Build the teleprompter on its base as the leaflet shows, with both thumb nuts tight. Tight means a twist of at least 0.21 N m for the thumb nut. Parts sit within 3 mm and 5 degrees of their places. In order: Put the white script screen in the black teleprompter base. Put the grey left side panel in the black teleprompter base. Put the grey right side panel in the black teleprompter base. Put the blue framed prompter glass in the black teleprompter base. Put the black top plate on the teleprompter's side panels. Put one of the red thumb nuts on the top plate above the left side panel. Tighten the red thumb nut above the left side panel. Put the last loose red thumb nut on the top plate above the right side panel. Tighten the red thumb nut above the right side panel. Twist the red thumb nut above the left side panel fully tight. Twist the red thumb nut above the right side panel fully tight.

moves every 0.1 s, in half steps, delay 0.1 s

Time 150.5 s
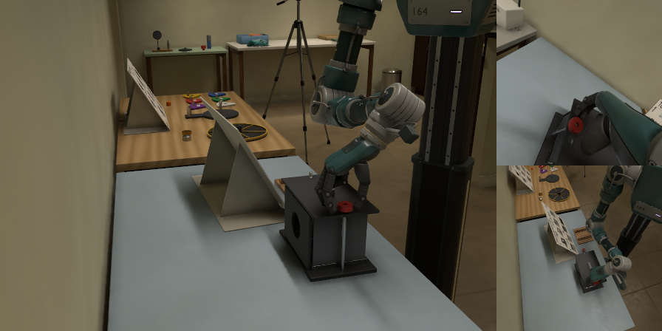C519 R552603481500600500400500492036t514521624i524572625m507572625r490540562l478540556e558571562

R500498498500418500500r500500502e418474559
R500498500500388500500r500500502l500500502
R500498500500380500500r500500502e375436572
R502498500500378500500r500500502l500500501
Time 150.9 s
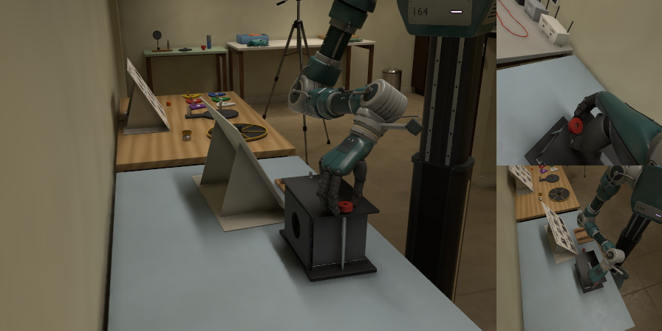C519 R551603481499600501427500432036t515521624i523572625m507573626r490540564l479539559e539564574

R504498498500378498500
R506498498500378498500e383402521
R504496500500380498500
R500496500500390498500
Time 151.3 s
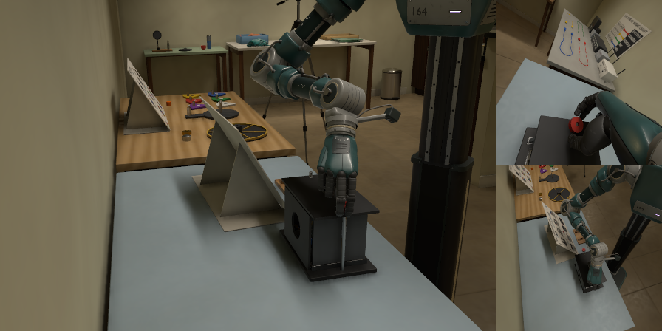C519 R552604480498600501503501400036t515521624i523572625m507573626r490540565l479539560e516545578

R500496498500402496500
R502496498500410496500
R504496498500412498500e453434443
R504496500500414498500
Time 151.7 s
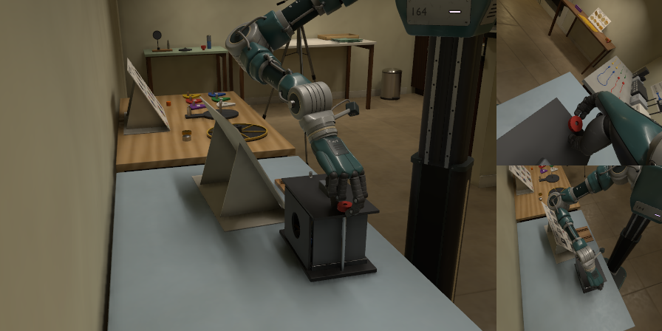C519 R552603480499600501564501423036t515521624i523572625m507573626r490540565l479539560e504531568

R504498498500410498500
R504498500500398498500
R506498500502388500500
R506496500502382500500
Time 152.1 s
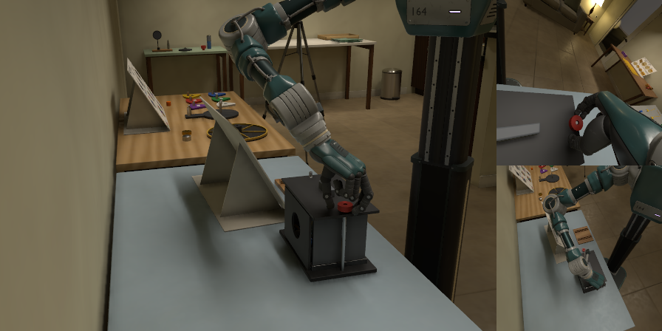C519 R552604481499600500598501481036t515521624i523572625m507573626r490540565l479539560e503528554

R508496499502380500500
R506498500502380500500e528490392
R506498502502380500500
R504498502502378500500e534478397
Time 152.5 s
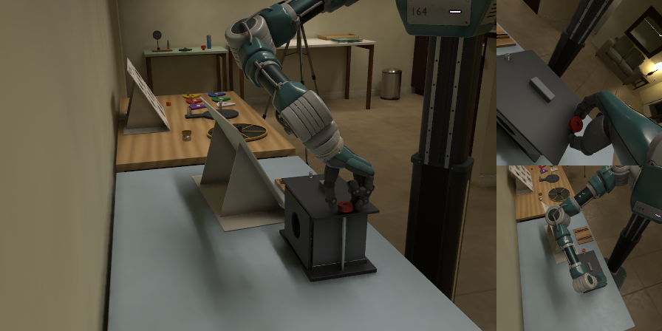C519 R552603480500600499580501560036t515521624i523572625m507573626r490540565l479539560e508527533

R504498502502378502500e537472405
R502498500502378504500
R502498502502380504500
R502500502502380502500e530474442
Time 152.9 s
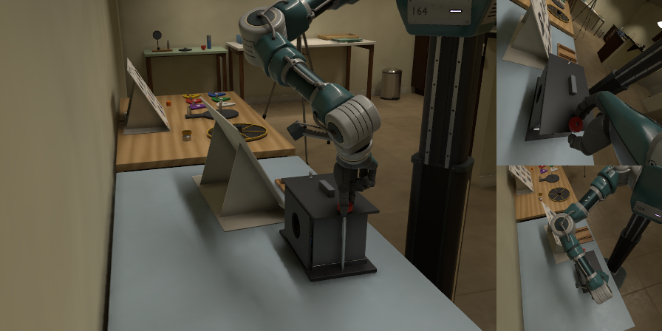C519 R552603481500600500508500600036t515521624i523572625m507573626r490540565l479539560e515522517

R502500502502392502500
R502498500502434502500
hold
hold
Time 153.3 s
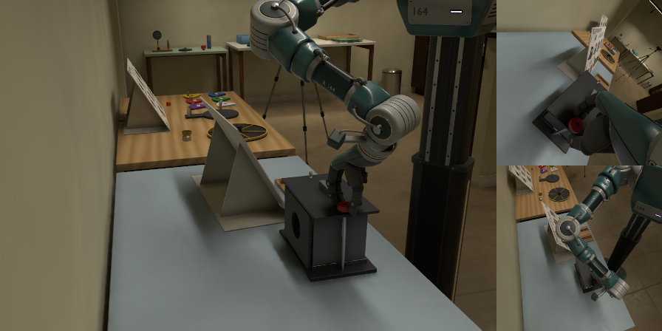C519 R552603481500600500459500591036t515521624i523572625m507573626r490540565l479539560e518519511

hold
Rt500504500i500497500m500496500
Rt500505500i500496500m500494500
Rt500505500i500496500m500494500
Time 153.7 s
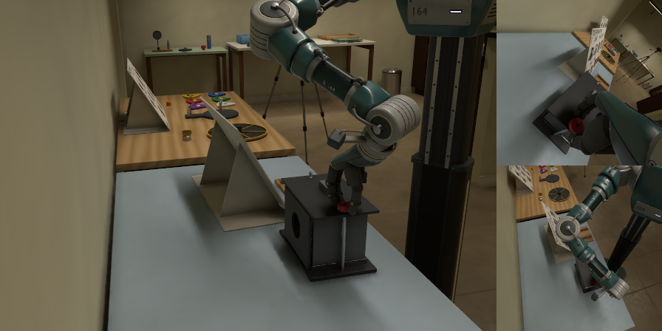C519 R552603481500600501459499591030t515524624i523569625m507569626r490540565l479539560e518519511

Rt500504500i500496500m500494500
Rt500504500i500496500m500494500
Rt500499500i500496500m500499499
Rt500505499i500499500m500497499
R502500500t501512497i499497499m499494498r500500498l500500498
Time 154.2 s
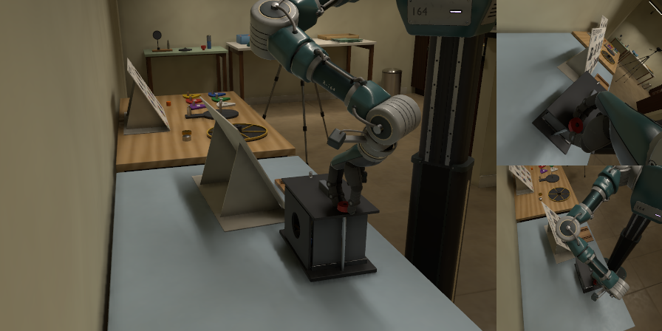C519 R552603481500600501459499591025t515526625i524566626m507565626r490540565l479539560e518519511

Rt501516496i499495498m499493497r500500497l501500497
Rt501512497i499496499
R502500502500514500500t501513497i500495499m500493498r500500497l501501497
R502500502498556500500m500493498r500500497
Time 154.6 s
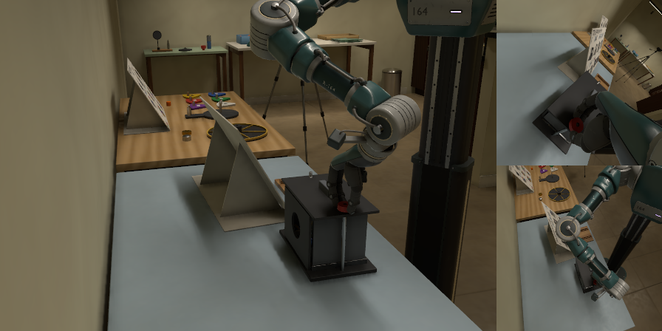C519 R552603481500600500462499593023t515527624i523566625m506565625r490540562l479540556e518519512

R502500500498596500500l500500498
R502500500498616500500r500500497l500500498e474522550
R502500500498620498500t502515496i499494498m500492497l500500498
R502500500498620498500t502516495i499493498m500491496r500501497l500501498
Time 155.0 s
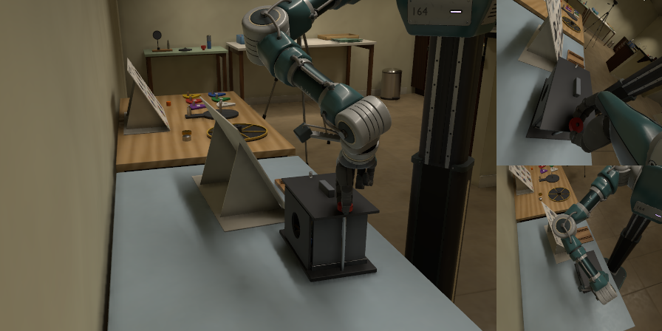C519 R552603481499600500534500594023t515528624i524565625m506565626r491540559l479540553e513524521

R502500498498620498500t503518495i498492498m500490496l500501498e462516581
R500500498498620500500t503517495r499501499
R500500498498620500500r499501499l500501499
R500500498498620500500t502517495e470506605
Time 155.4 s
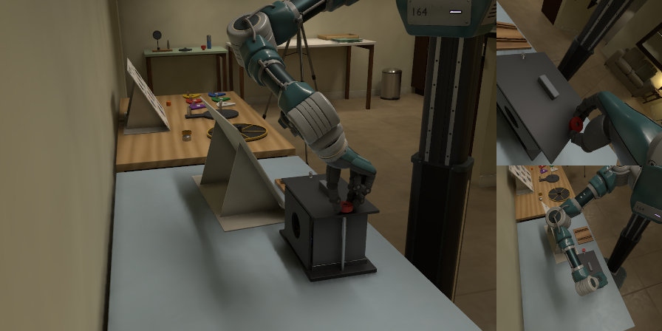C519 R552603481499600500593501537022t515528624i523566625m507565625r490541557l478541552e506527539

R498500498498620500500
R498500498498616500500r500502499
R498500498496610500500
R498502500496606500500e501512588
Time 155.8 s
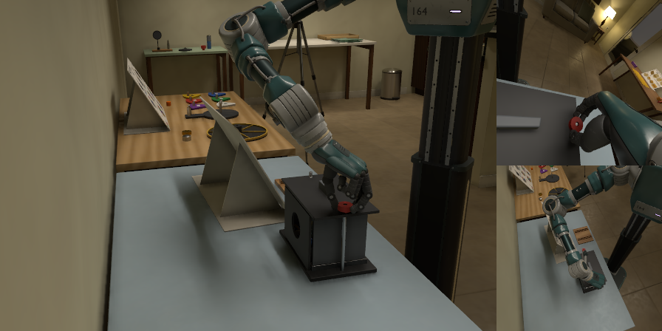C519 R552603481500600501591501458022t516529624i523566625m507565625r490543556l478542551e502527558

R500502500496602500500e527548594
R500502500498598500500e545568589
R498502500498596502500
R498504500498596504500t500516495m499491497
